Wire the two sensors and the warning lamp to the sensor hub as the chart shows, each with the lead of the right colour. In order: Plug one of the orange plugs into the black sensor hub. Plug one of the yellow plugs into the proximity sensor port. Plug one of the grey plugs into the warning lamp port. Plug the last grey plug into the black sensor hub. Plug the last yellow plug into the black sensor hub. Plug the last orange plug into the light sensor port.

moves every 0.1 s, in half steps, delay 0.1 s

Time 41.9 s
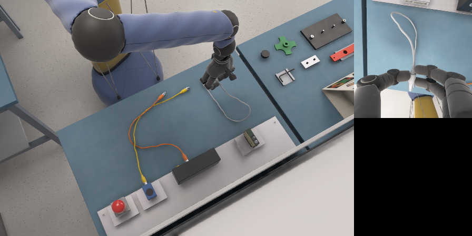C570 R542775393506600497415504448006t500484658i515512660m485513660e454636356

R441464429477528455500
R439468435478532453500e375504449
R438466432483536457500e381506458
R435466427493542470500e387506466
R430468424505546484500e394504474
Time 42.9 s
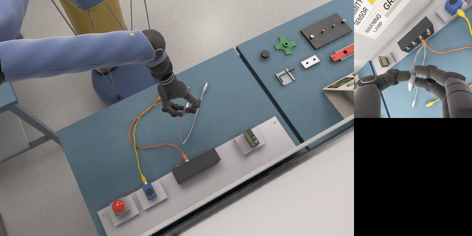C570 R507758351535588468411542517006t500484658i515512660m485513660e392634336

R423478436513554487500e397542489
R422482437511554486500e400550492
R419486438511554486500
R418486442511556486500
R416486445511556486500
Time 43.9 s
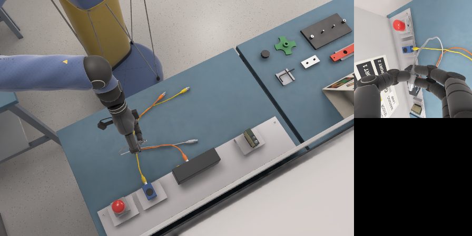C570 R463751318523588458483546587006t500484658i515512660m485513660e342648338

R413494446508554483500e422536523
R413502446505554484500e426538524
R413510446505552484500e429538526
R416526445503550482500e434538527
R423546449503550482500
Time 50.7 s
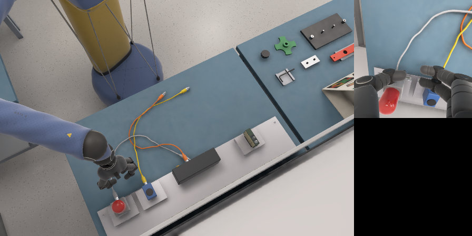C570 R445795299507598481579507561028t500474659i515525660m485525660e343666335

R569512611484470495500e530512490
R569516611500470503500e561506484
R569520604519472512500e589498480
R564530597531474519500e611498480
R555536583534478518500e608506485
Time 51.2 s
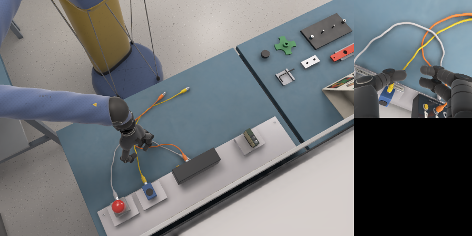C570 R463800327510598480561509579028t500474659i515525660m485525660e355667332

R546544568529484518500e604516489
R531550549520488513500e576528493
R520548533512492507500e551530496
R508538519e527520498
R502524507e513518500
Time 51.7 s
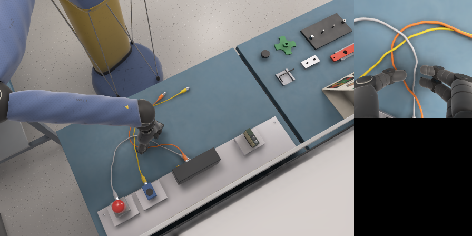C570 R472813341500600500551500586028t500474659i515525660m485525660e378670329

R500510503e503508500
Re496508499
hold
hold
hold
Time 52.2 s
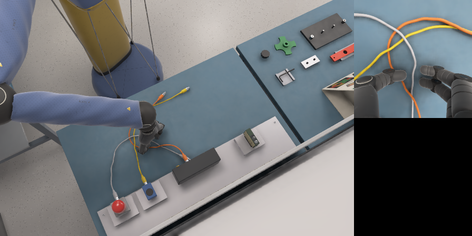C570 R472815341500600500551500586028t500474659i515524660m485525660e380672329

hold
Rt500505500i500495500m500495500
hold
Ri500495500m500495500
Rt500503500i500495500m500495500
Rt500503500i500495500m500495500
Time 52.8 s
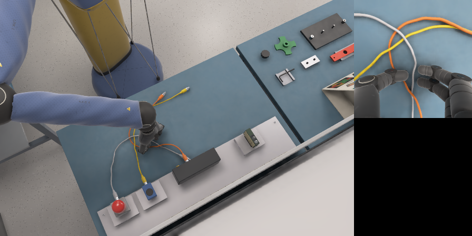C570 R472815341500600500551500586018t500479659i515519660m485520660e380672329

Rt500503500i500495500m500495500
Rt500504500i500495500m500495500
Rt500504500i500495500m500495500
Rt500504500i500495500m500495500
Rt500504500i500495500m500495500
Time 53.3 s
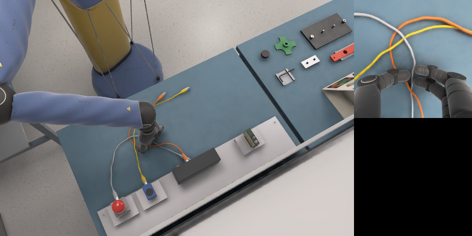C570 R472815341500600500551500586006t500483659i515512660m485512660e380672329

Rt500505500i500495500m500495500
Rt500505500i500495500m500495500
Rt500500499i500495500m500495500
Rt500504497i500497498m500497498
Rt500511494i500492495m500492495
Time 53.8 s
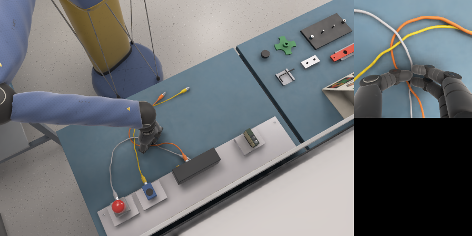C570 R472815341500600500551500586000t500486659i515506661m485506661e380672329

Rt500517490i500488492m500488492
Rt500517489i500487492m500487492
Rt500516489i500487492
Rm500487492
Rt500516489
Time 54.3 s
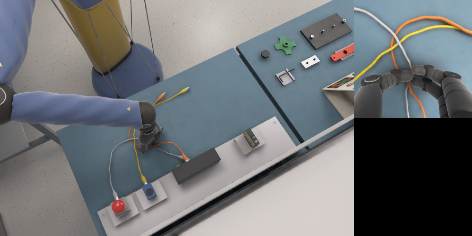C570 R472815341500600500551500586000t500489658i515505660m485505660e380672329

hold
hold
R501494506
R500490510
R500484523
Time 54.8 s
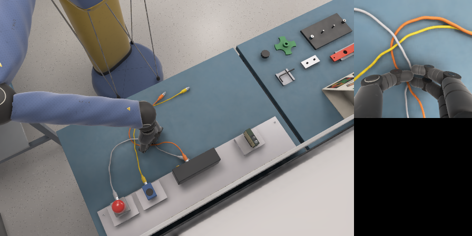C570 R472815341500600500551500586000t500489659i515505660m485505660e380672329

R501482538500498500500
R501482551500494500500i500486492
R496484558500490500500
R485486556500488500500
R473488552500486500500e484492501
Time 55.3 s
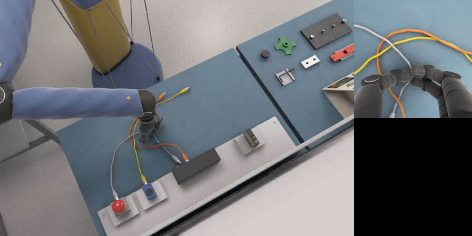C570 R471811353500600500546500589000t500489659i515505660m485505660e380671329

R460490542500484500500
R453492532500482500500t500517489
R447494523502482501500
R444498517502482501500
R443498515500480500500e432524506
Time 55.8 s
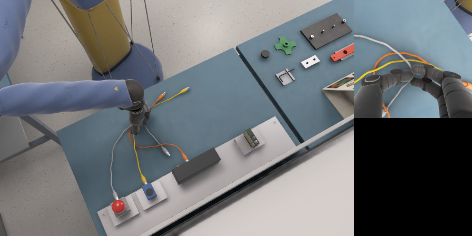C570 R460810361500600500532500595000t500489659i515506660m485505660e372670330

R442496513500482500500e425526508
R440496512499484502500
R440498512499484502500
R443498514500484500500
R443500512500486500500
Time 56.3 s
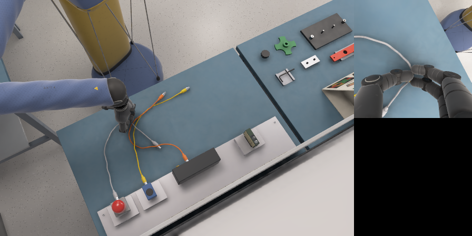C570 R444809364500600500516500599000t500489659i515506660m485505660e355673332

R447504513502490501500
R459514511500494503500
R475518506
R490516503
R498508503500500500500t500514490i500489492m500489493
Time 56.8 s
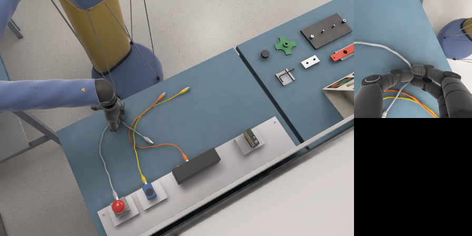C570 R434813365500600500509500600000t500489659i515506660m485505660e344676334

R499502504t500503495i500500497m500501497
Rt500489500i500514499m500515499
Rt500484501i500518500m500518500
Rt500485502i500517501m500518501
Rt500493500i500509501m500509501
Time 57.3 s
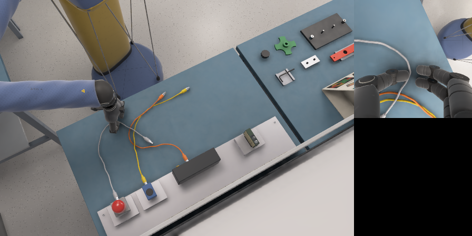C570 R433814366500600500509500600019t500478659i515519659m485519659e344677334

Rm500503501
Ri500500501
Ri500499500
hold
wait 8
R500482503
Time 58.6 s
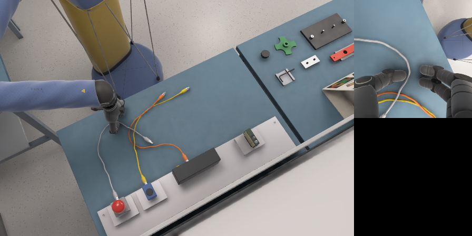C570 R433814366500600500509500600028t500474658i515524660m485524660e344677334

R502466501
R506444499498506499500
R514434495498514499500e489472504
R537446478497522498500e512472497
R562468462497530498500e539482489
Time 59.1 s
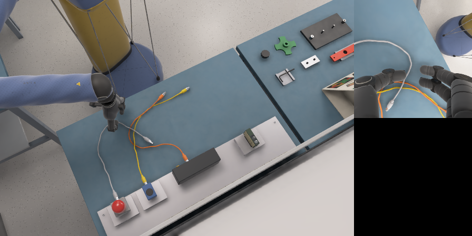C570 R436802364501600499516501599028t500474658i515524660m485524660e341672335

R583486445497540498500e568490484
R594496436498546499500e579496483
R590504438502542501500e578500484
R581508447504534501500e577506489
R564516459504524501500e565510492
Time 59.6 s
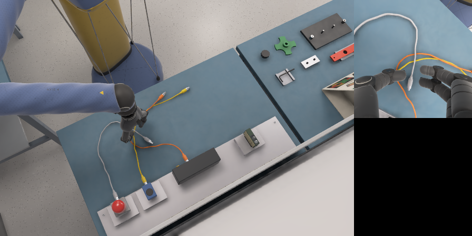C570 R458801349500600499550501587028t500474658i515524660m485524660e359669331

R546524470502516501500
R526524482
R511520496
R503508502
R500500503
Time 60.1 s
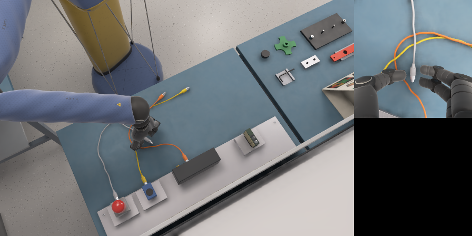C570 R467807343499600500558500581028t500474658i515524660m485524660e371672330

hold
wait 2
R499504502
R499510502
R499520504
R499526504
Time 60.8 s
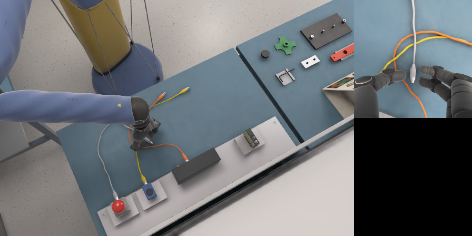C570 R467809342500600500558500581028t500474658i515524660m485524660e372673330

R500524503
R502516501t500504500i500496500m500496500
R500510503t500505500i500495500m500495500
R499506504i500495500m500495500
Rt500503500i500495500m500495500
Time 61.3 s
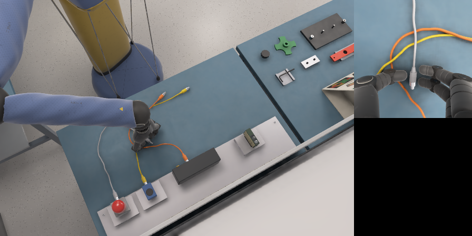C570 R467815343500600500558500581022t500477658i515521660m485522660e373676329

Rt500503500i500495500m500495500
Rt500503500i500495500m500495500
Rt500504500i500495500m500495500
Rt500499500i500495500m500499500
Ri500495500m500501500
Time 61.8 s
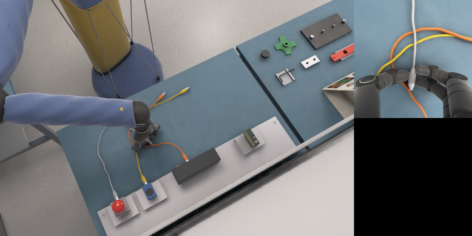C570 R467815343500600500558500581011t500481659i515514660m485515660e373676329

Rt500503499i500498499m500497499
Rt500511495i500494496m500492496
Rt500516491i500490493m500487493
Rt500517491i500488493m500486493
hold
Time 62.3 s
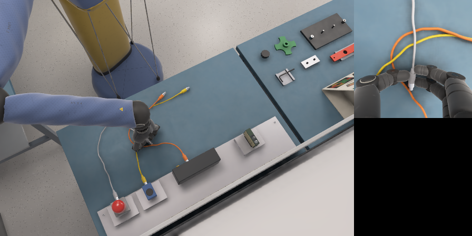C570 R467815343500600500558500581007t500483658i515511659m485514659e373676329

hold
Ri500487493m500486493
hold
hold
hold
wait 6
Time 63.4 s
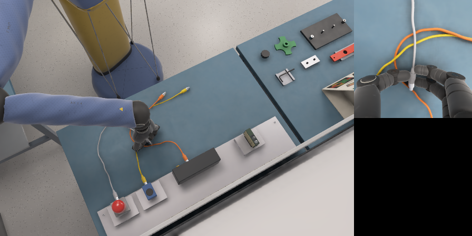C570 R467815343500600500558500581006t500483658i515511660m485514660e373676329

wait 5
R499488502
R500474503e496486499
R505452504497500500500e497476500
R511432506494504501500e500468500
R531422509485512496500e510466500
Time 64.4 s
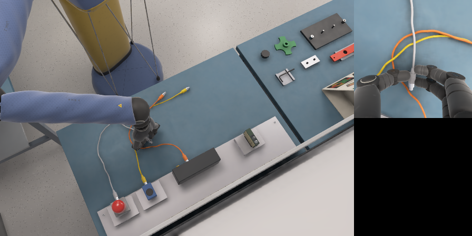C570 R467809343500600499558501581006t500483658i515511659m485514660e372673329

R555424510476516492500e536468500
R583446513476522489500e564482499
R606460513479526489500e598486500
R611486513487528497500e628496505
R610498511495528506500
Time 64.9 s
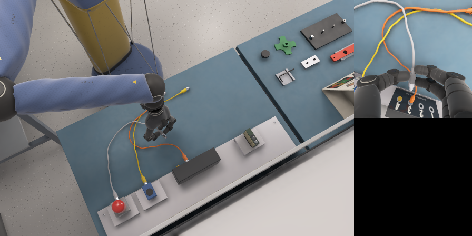C570 R487794344506598481573509568006t500483658i515511659m485514660e386666329

R598506504501526516500e644522520
R581508497503522525500
R564518489505518529500e651512540
R550526481504516531500e651492550
R538528471501514526500e637482555
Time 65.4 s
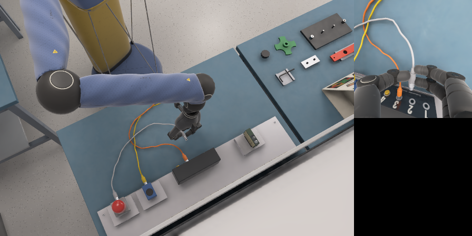C570 R508798343482597484582523552006t500483658i515511660m485514660e424668336

R531524463498510519500e606484549
R522518461497506510500e576490538
R518508463e555486530
R516502472e537488521
R511500483
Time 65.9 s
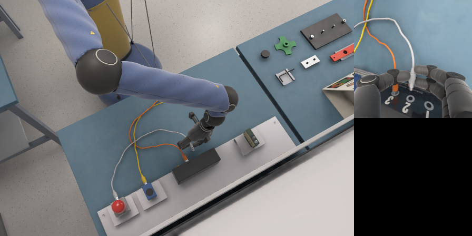C570 R515804333469594485582534546006t500483658i515511660m485514660e449663347

R506496492
R500496497
hold
hold
hold
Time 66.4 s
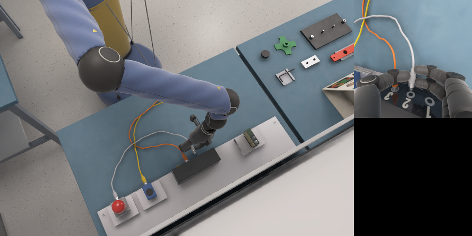C570 R516804331470594485582534546006t500483658i515511660m485514660e451662348

hold
R505496494
R508496483500500503500
R508500483
R507502488
R505502491
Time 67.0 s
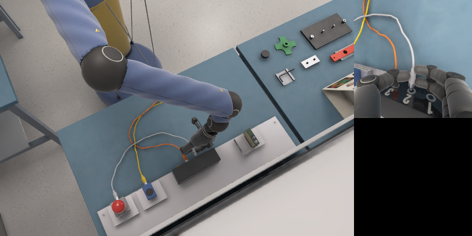C570 R518804328469594485582534546006t500483658i515511660m485514660e453663349

R505498491
R505496491
R507496488
R508496486
R508496483
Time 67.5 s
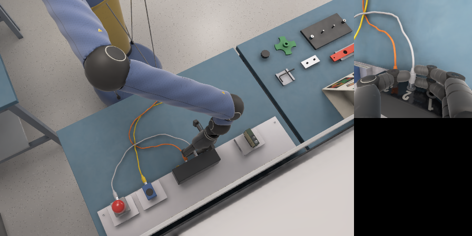C570 R519805326469594485582535547006t500483658i515511660m485514660e455664350

R507496488
hold
R501496498
R496496505
R496498505
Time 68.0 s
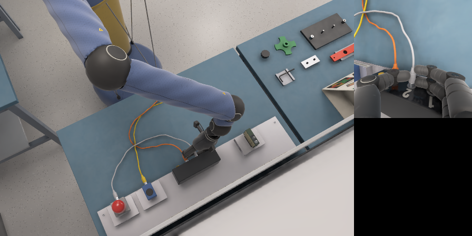C570 R519805325469594485582535546006t500483658i515511660m485514660e455665350

hold
hold
R499496504
hold
hold
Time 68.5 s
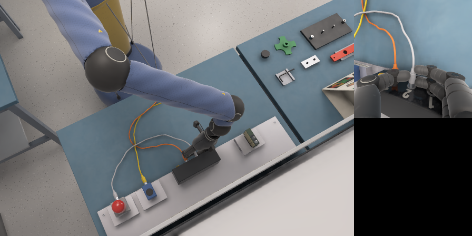C570 R519805325469594485582534546006t500483658i515511660m485514660e454664350

hold
R499496502
Rt500509495i500494496m500492496
Rt500498499i500506499m500503499
Rt500491501i500513500m500510500
Rt500490501i500513500m500510500
Ri500509501m500508500
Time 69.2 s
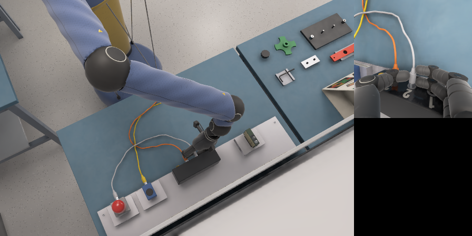C570 R519805325469594485582535546014t500480658i515516659m485518660e454664350

R500498503t500498500i500503500m500503500
hold
R500494503
R504482508
R504468518500498497500e497480500
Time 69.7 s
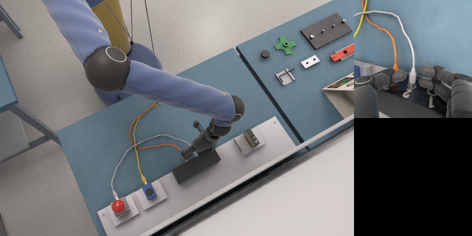C570 R519804325469594485582535546028t500474658i515524660m485525660e455665350

R503456542502486491500
R497454563503472482500
R491466574501462473500
R486482577497456465500
R484494583494448462500e393482458
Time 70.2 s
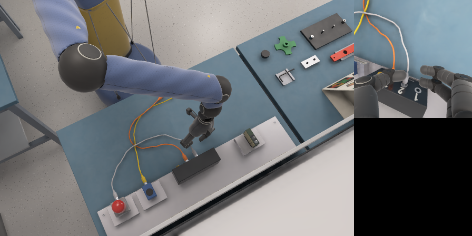C570 R519796338487597480574523563028t500474658i515524660m485525660e442654344

R481500591490440464500e397490464
R482502599490432474500e412516467
R482504602490428490500e432554470
R485506602492426504500e460560479
R483508601496426515500e502532497
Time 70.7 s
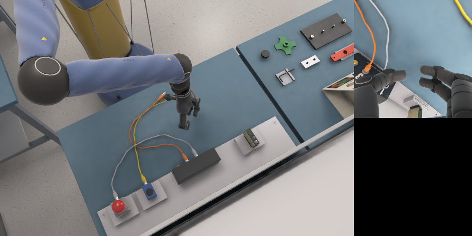C570 R515796362521595476530517594028t500474658i515524660m485525660e420654336

R486508600502428524500e539498512
R489510600510430533500
R490514598516436535500
R489516593518444532500
R487522583516456522500
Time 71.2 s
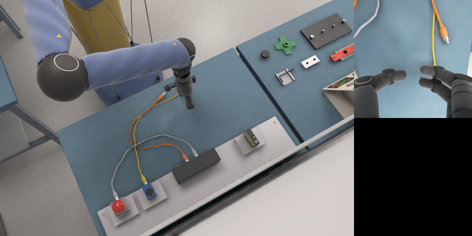C570 R511799388508599492465510593028t500474658i515524660m485525660e430656339

R489528570510470513500e543518516
R492530550506482505500
R495524529503492502500
R496516512
hold
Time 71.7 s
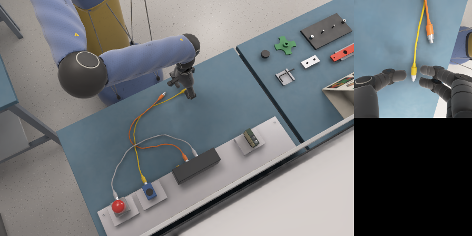C570 R509806401500600500446500584028t500474658i515524660m485525660e440660343

R500500503
hold
R500498503
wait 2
R500504503
R500512503500498500500
R499522504
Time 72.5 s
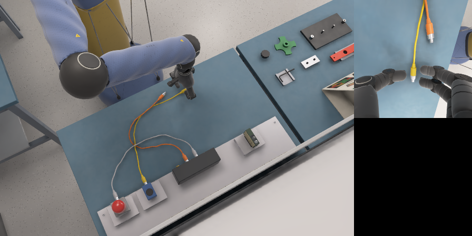C570 R509808401500600500446500584028t500474658i515524660m485525660e441661343

R498526503500498500500
R498526503
R500520503t500506500i500496500m500496500
R502512504m500495500
R500506503t500505500i500496500m500495500
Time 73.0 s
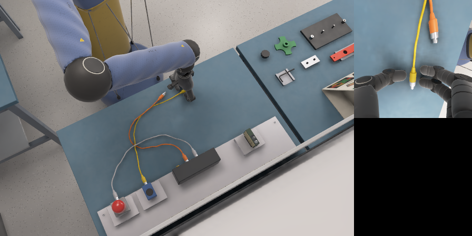C570 R509814401500600500445500584026t500476658i515524660m485524660e442666343

Rt500503500i500496500m500495500
Ri500496500m500495500
Rt500502500i500496500m500496500
Rt500503500i500496500m500496500
Rt500500501i500496500m500499500
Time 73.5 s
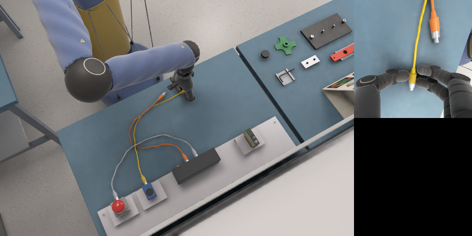C570 R509815401500600500445500584013t500481658i515517659m485516660e442667343

Rt500498500i500496500m500501500
Rt500499500i500501500m500500501
Rt500506497i500497498m500495498
Rt500512494i500493496m500490496
Rt500516491i500488494m500487493
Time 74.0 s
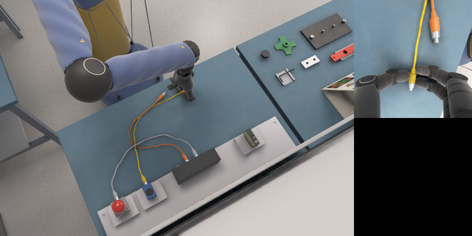C570 R509815401500600500445500584010t500482658i515514659m485515660e442667343

R500496503i500488494m500487494
R500486503t500514492e503486502
R500472503i500488494e497478500
R502448497498508499500t500514492m500486493
R501432488495518496500t500515492
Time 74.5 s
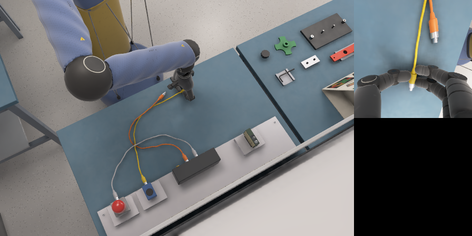C570 R509813401500600500445500584007t500485657i515513659m485514660e442664343

R504424468490532490500
R506432449485546481500e448460483
R510450435485554473500e439478478
R509466426486558469500e437500477
R511482420492562471500e437510477
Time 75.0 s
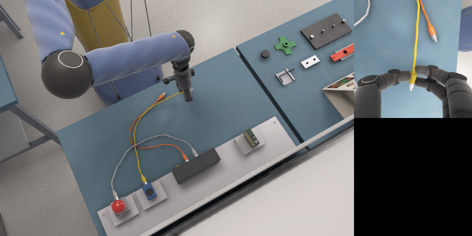C570 R511796391512599489476513596006t500485657i515513659m485514660e431655340

R513490421498566476500
R517494419502568484500
R517498419506566492500
R518502421508564506500e519508505
R521504423509562517500e555504517
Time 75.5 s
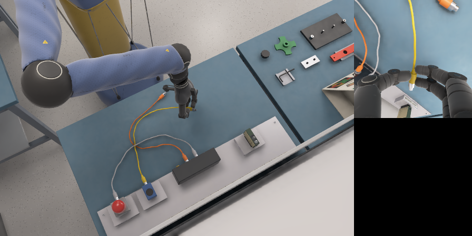C570 R515794368519596478537514592006t500485657i515513659m485514660e420658336

R524506430508558529500
R522512436506552535500
R523518444502544534500e617522547
R521526453498538532500e626512559
R522526459496530525500e609518556
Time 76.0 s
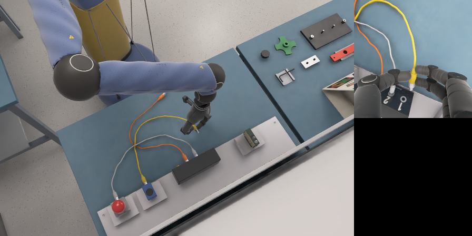C570 R519798349485597483573522564006t500485657i515513659m485514660e440660343

R523524460493522515500e580530544
R521516463494512508500
R518508466
R514502475
R508500486
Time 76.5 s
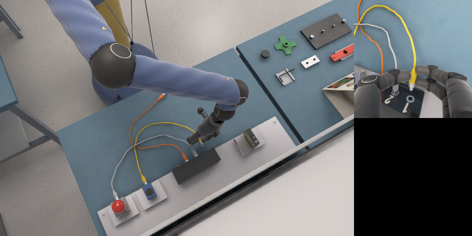C570 R525804338469594485580534550006t500485657i515513659m485514660e458665352

R504496495
hold
R500496503
hold
hold
hold
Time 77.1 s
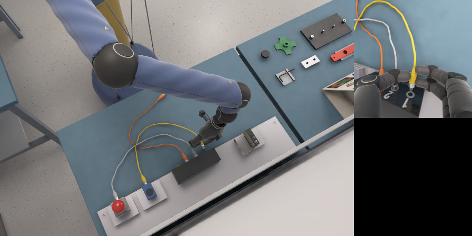C570 R526804336470594484580534550006t500485657i515513659m485514660e459665353

R505496494
R509496485500498500500
R509498485
R507500488
R505500491500500500500
